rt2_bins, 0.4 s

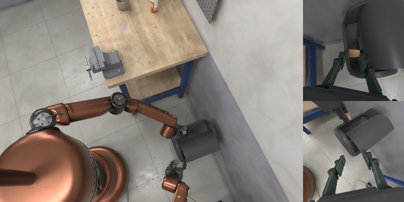R 655 -139 605, 40 30 -87, 88 -39 27, 60. L 770 55 525, 47 0 -88, -37 -91 -20, 40. Camera 521 -144 2000, 8 32 -95, 94 -34 -4

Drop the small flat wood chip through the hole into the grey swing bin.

0 128 128 128 128 128 128 145 126 126 119 125 121 129 197
